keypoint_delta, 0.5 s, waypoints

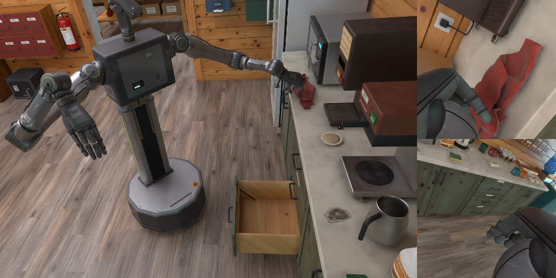R -490 687 874, 0 100 0, 63 0 -78, 114, tips 18 -13 147, 25 124 148, 5 125 149, -15 125 145, -33 123 122. L 434 1013 1645, 13 91 40, -98 5 21, 12, tips 18 -35 148, 19 -76 149, 8 -52 89, -12 -48 79, -26 -47 71. Camera 1947, -6 63 78, 100 10 0

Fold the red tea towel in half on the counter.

R500500500500500501500500501 L500518500495500501504500499t500500500i500500500m500500500r500500500l500500500
